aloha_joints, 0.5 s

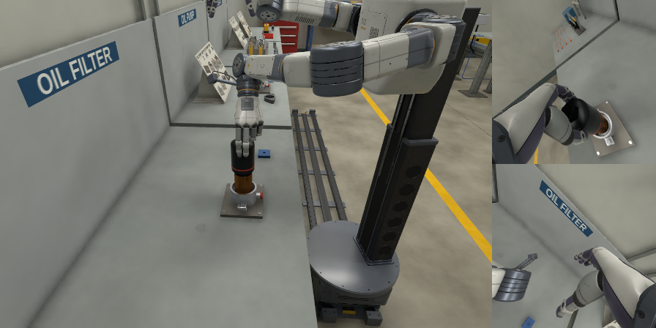R joints 97 9 -54 88 55 -115 62, 556 6 534, 0 0 -100, 100 0 0, 96, tips 15 -12 123, 21 106 124, 4 106 125, -13 107 122, -28 104 102. L joints 87 30 -100 96 68 -111 149, 545 206 208, 1 0 -100, -9 -100 0, 64, tips 16 -7 125, 24 -86 126, 6 -85 125, -10 -43 56, -22 -42 51. Torso joints 785. Base. Camera 599 944 618, -7 -84 -54, -100 9 -1
[1.521, 0.532, -1.747, 1.668, 1.181, -1.936, 2.602, 0.66, 0.016, -0.007, 0.125, 0.024, -0.086, 0.126, 0.006, -0.085, 0.125, -0.010, -0.043, 0.056, -0.022, -0.042, 0.051, 1.687, 0.153, -0.949, 1.539, 0.969, -2.009, 1.079, 1.00, 0.015, -0.012, 0.123, 0.021, 0.106, 0.124, 0.004, 0.106, 0.125, -0.013, 0.107, 0.122, -0.028, 0.104, 0.102, 0.785, 0.000, 0.000, 0.000]

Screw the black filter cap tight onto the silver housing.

[1.532, 0.523, -1.814, 1.667, 1.189, -1.873, 2.637, 0.51, 0.017, -0.026, 0.124, 0.023, -0.076, 0.125, 0.006, -0.076, 0.124, -0.010, -0.043, 0.056, -0.022, -0.042, 0.051, 1.686, 0.153, -0.950, 1.540, 0.968, -2.008, 1.079, 1.00, 0.015, -0.012, 0.123, 0.021, 0.106, 0.124, 0.004, 0.106, 0.125, -0.013, 0.107, 0.122, -0.028, 0.104, 0.102, 0.785, 0.000, 0.000, 0.000]
